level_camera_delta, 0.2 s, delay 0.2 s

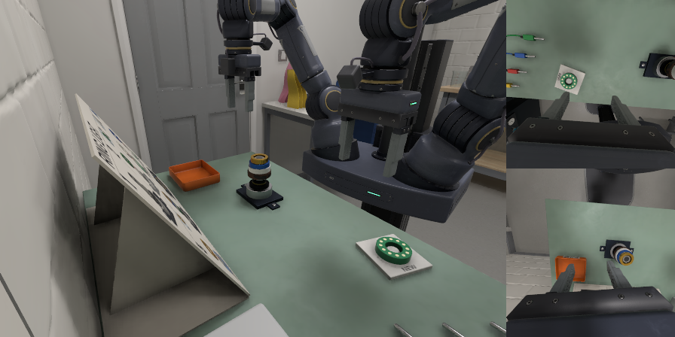R -35 127 689, 1 100 1, 68 0 -73, 61. L 197 175 425, 0 100 0, -55 0 83, 79. Base. Camera 1223, 0 41 91, 100 0 0

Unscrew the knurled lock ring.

R527539441499500500500 L529537467500512500500 B500500500
